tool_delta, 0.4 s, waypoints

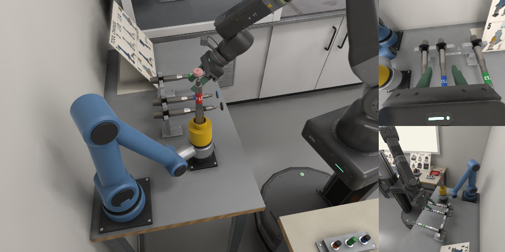R -20 590 739, -71 69 -12, -16 0 99, 49. Camera 758, -4 75 67, 100 6 0

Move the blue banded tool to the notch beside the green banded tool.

R497501606500481500500
